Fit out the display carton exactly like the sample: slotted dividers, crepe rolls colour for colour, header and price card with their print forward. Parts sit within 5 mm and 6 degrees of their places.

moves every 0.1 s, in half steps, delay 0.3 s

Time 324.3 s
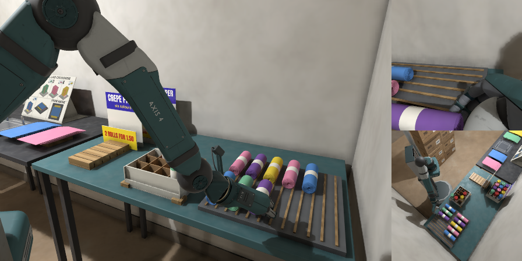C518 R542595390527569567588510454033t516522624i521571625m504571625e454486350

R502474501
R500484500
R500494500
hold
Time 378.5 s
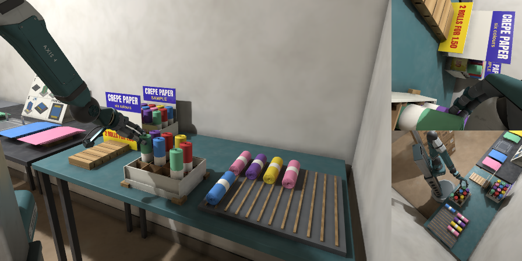C518 R456572450574565520475498597034t515521624i521570626m504571625e400465367

Rt500500501i500499500m500500501
Rt500498500i500502500m500502500
Rt500496500i500504500m500504500
Ri500504500
Rt500499500i500505500
hold
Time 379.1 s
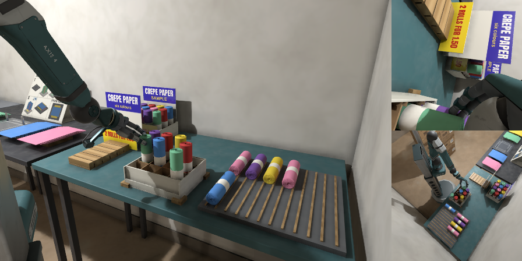C518 R456572450574565520475498597036t515520625i521570626m504572626e400465367

hold
R499496502
R499488502
R497478501
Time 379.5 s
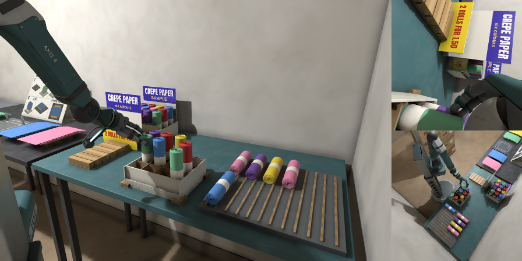C518 R456572450574565520475498597043t515517624i522576626m504575626e400465367

R498468499
R500464500500500500500
R502462501
R500470500
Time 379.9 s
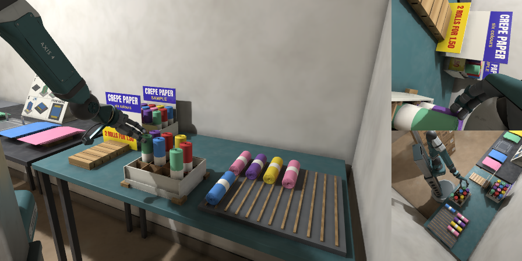C518 R455569450573565520475498597043t515518624i522576626m504575626e399464365

hold
hold
hold
hold
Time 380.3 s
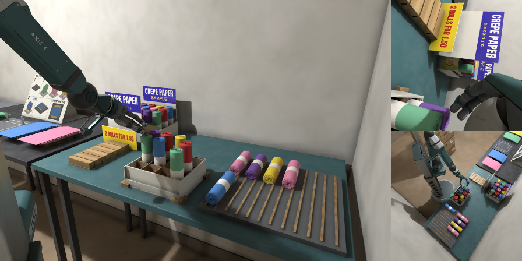C518 R455562450574565520475498597043t515518624i522576626m504575626e396463359

R510498499502506504500
R522498499504512509500
R535498495508518514500
R543496493511522518500m500501500
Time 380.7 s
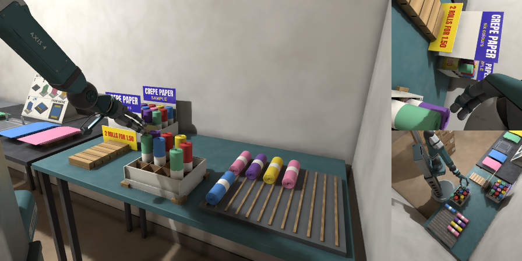C518 R456563450573565520475498597043t515518624i522576626m504576626e395463359

R547494490512526519500
R552494491514526520500
R553496489514528520500
R553496489514528520500
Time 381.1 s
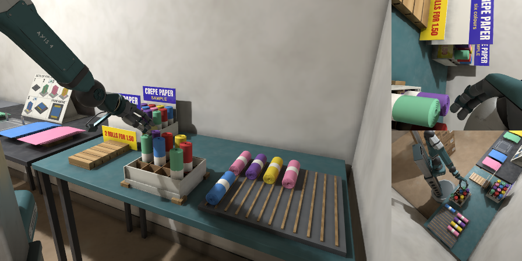C518 R463562449568572515490490599043t515518624i522576626m504576626e397463360

R554494487514528520500
R554494487515528518500t500499500
R554494487517526519500
R554496487517526519500
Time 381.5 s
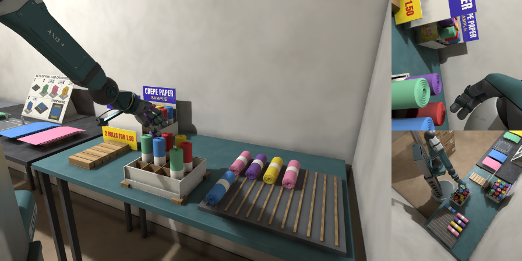C518 R473562447559580510512479597044t515518624i522576626m504576626e400464362

R555494488518526517500
R554494487518526517500
R555496486518526517500
R557498485518526517500i500501500m500501500
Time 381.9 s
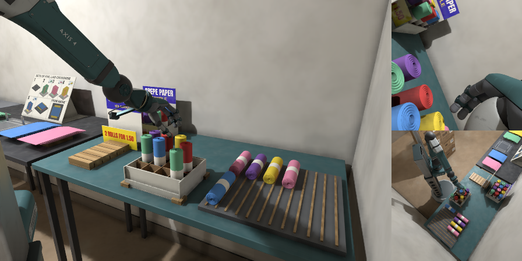C518 R484561445549587509534472590044t515517624i522576626m504576626e404465364

R556498487518526517500
R556500487518526517500
R556500487519526516500
R556502487519526516500
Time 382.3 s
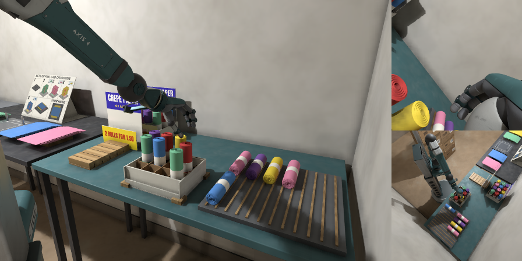C518 R495560443539591512554467577045t515517624i522577626m504577626e408466366

R557502485520526517500
R558502483521526515500
R558504483521526515500
R559506481521526515500
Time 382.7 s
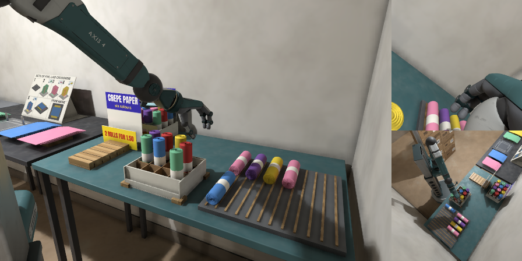C518 R506561440530594518572465560045t515517624i522577626m504577626e414468368

R559506481520526514500
R559508481521526512500
R561508482522526513500
R561510482522526513500
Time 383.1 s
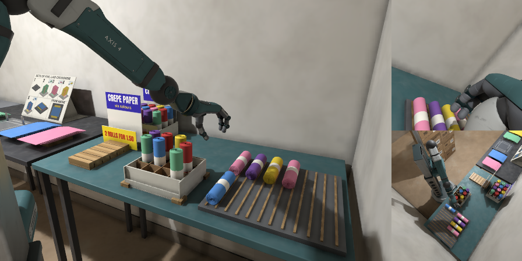C518 R518562438524593527586466540045t515517624i522577626m504577626e421471370

R561512482522526513500
R562514481522526513500
R564516482522526513500
R567516481523526511500
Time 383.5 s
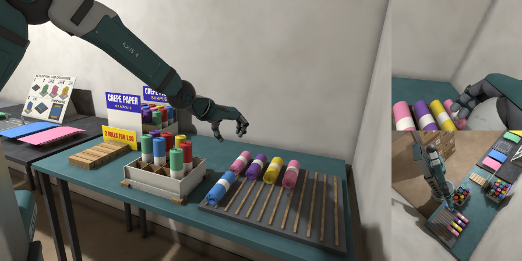C518 R530563435521590537594471518045t515517624i522577626m504577626e428475371

R568518482523526511500
R569518480523524511500
R568518482523524511500
R568518482524524510500
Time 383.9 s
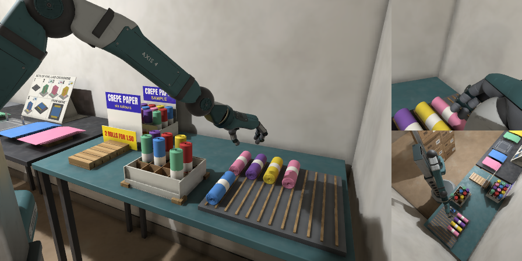C518 R544566432520585549598479495045t515517624i522577626m504577626e437480373

R567520481524524510500
R566522478524526510500
R566526478524526510500
R564530482524524510500
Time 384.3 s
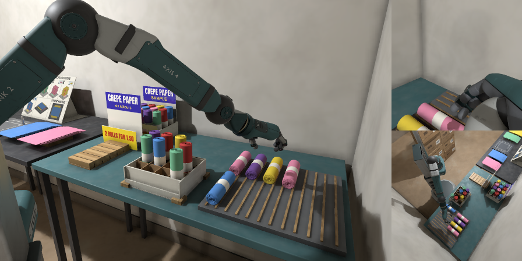C518 R558570429523578559596490475045t515517624i522577626m504577626e446488374

R553536485519520507500
R539542485513514505500
R522548490508508502500
R513552494504504500500
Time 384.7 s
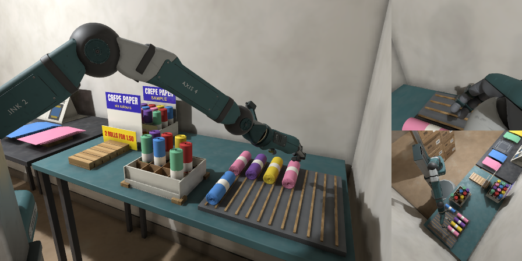C518 R571576426528569567591504458045t515517624i522577626m504577626e455498374

R505546496
R501536498
R499518497
hold
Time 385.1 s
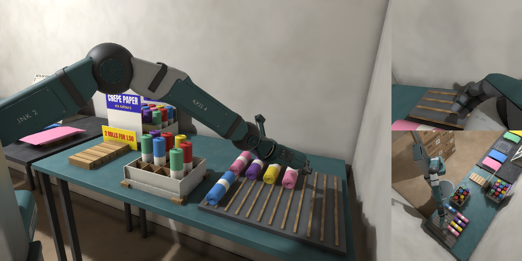C518 R576586425530566569588508454045t515517624i522577626m504577626e461507375

R501500498
R500500500
hold
R499504502
R501508503
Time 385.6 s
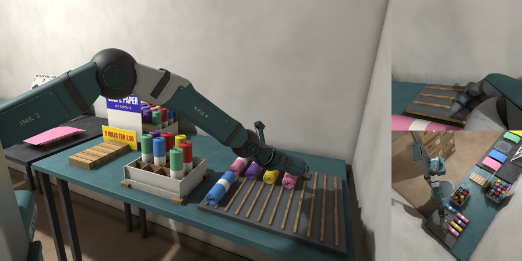C518 R576589425531566569588508454045t515517624i522577626m504577626e462509375

R502510504
R502510501
R500510500
R500512500
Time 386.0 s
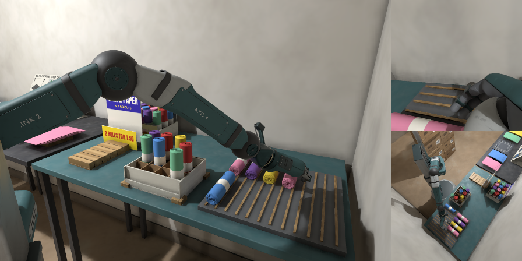C518 R576590425531566569588508454045t515517624i522577626m504577626e462510375

R502512501
R500512500
R500510500
R500512500
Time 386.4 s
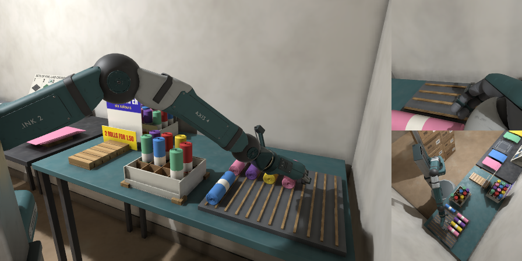C518 R576593425531566569588508454045t515517624i522577626m504577626e463512375

R500512500
R498512499
R498512499
R500510500
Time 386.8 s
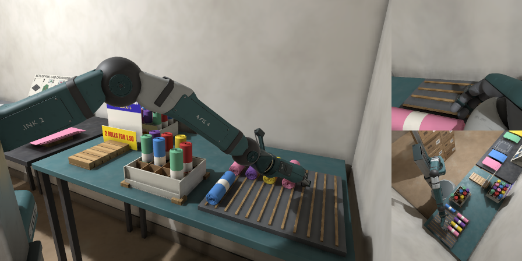C518 R577595425531566569588508454045t515517624i522577626m504577626e464513376

R500506500
hold
hold
hold
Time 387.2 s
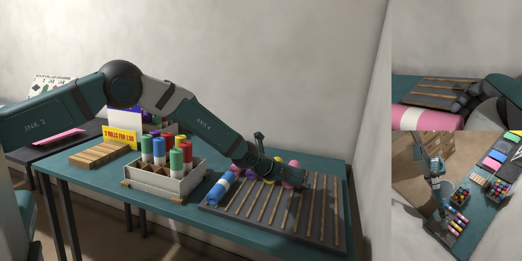C518 R576598425531566569588508454045t515517624i522577626m504577626e464515376

Rt500505500i500494500m500495500
hold
Rt500505500i500494500m500494500
Rt500504500i500495500m500494500
Rt501502499i499497499m500499499
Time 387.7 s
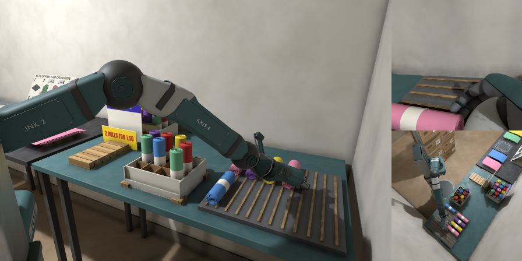C518 R576598425531565569588508454041t515519624i522574626m504575626e464515376

Rt501509498i499493498m500498498
Rt501517496i499490497m500496498
Rt501519496i500489498m500495499
Ri500489497m500494499
Ri500488497
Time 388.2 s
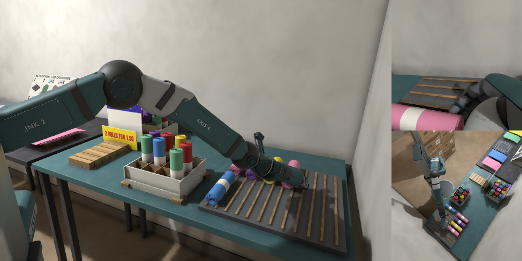C518 R576598425531565569588508454034t515522624i521570625m504571625e464515376

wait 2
R500494500
R500486500
R500478500
R500474500
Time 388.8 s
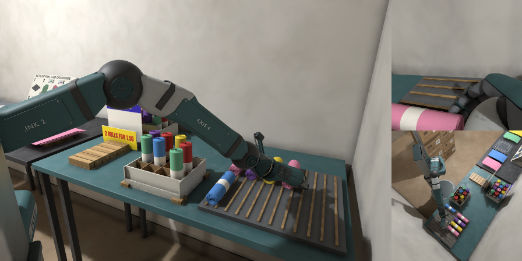C518 R576598425531565569588508454033t515522624i522569625m504571625e464515376

R500472500
R500470500
R499472502
R501474503
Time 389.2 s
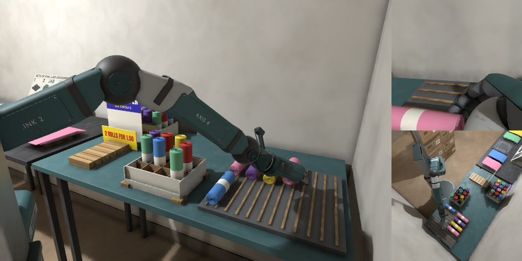C518 R576593425531566569588508454033t515523624i522569625m504571625e463513375

R502482501
R500492500
hold
hold
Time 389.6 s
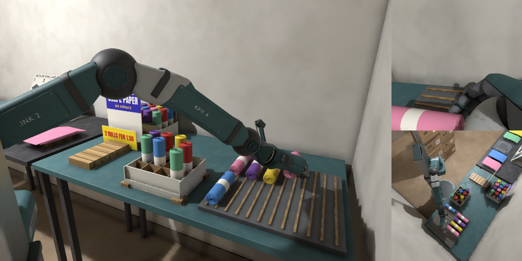C518 R577587425531565569588508454033t515523624i522569625m504571625e462509375

R493490500498498499500
R487478502494494499500
R479462504490492497500
R472452505487488495500
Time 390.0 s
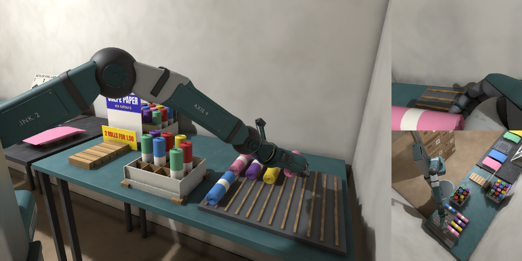C518 R576587425531566569588508454033t515523624i522569625m504571625e462509375

R464438507482484494500
R456426509481482493500
R447414511479480492500
R445410512476478493500
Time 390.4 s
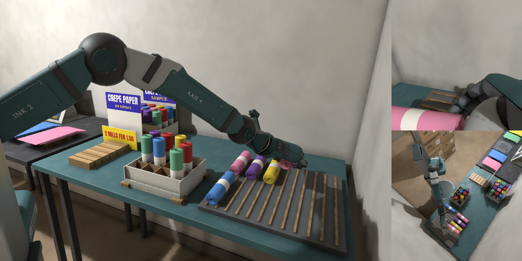C518 R572579425528570566591501460033t514523624i522569625m504571625e458502374

R445412512475476492500
R444422513475476492500
R445432514475476492500
R448438514475476492500
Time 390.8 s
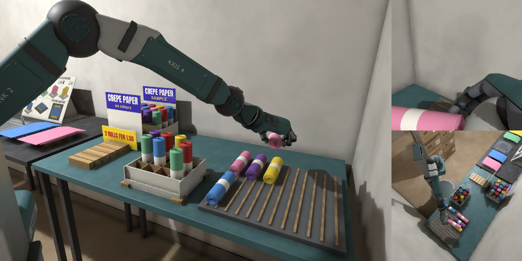C518 R561562427523579557596491474033t514523624i522569625m504571625e448489372

R451446513474474489500
R451452513474474489500
R454458512476476490500
R456464512476476490500
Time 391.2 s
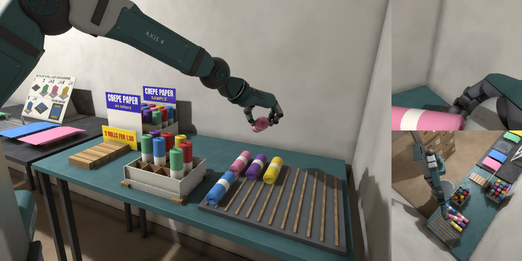C518 R550548429520587546598481494033t514523624i522569625m504571625e437479370

R458468513476474490500
R458472513476474490500
R459474511477474489500
R460474509477474489500
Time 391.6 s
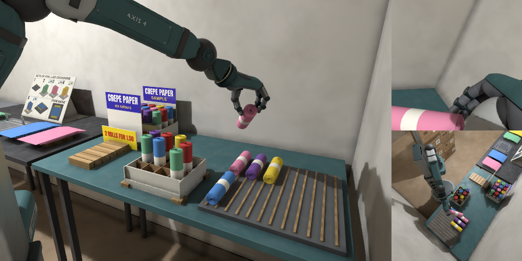C518 R540540430520593532595474516033t514523624i522569625m504571625e428474368

R460478509477474489500
R460480509477474489500
R459480511477474489500
R459482511477474489500
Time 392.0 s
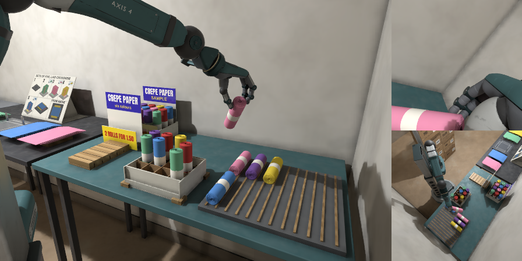C518 R532534431523595519588471538033t514523624i522569625m504571625e422470367

R460484509478474487500
R459486511478474487500
R457488510478474487500
R453488510479474488500t503518496
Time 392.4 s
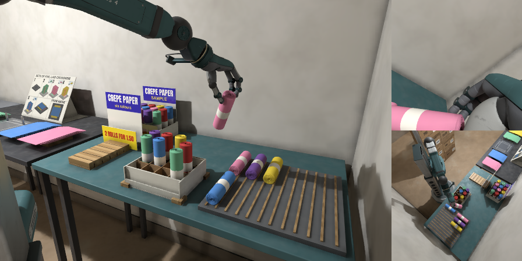C518 R524531433529595507576472559033t514523624i522569625m504571625e416468365

R451488509479474488500
R449488508478474487500
R448490507479472488500
R447492508479472488500
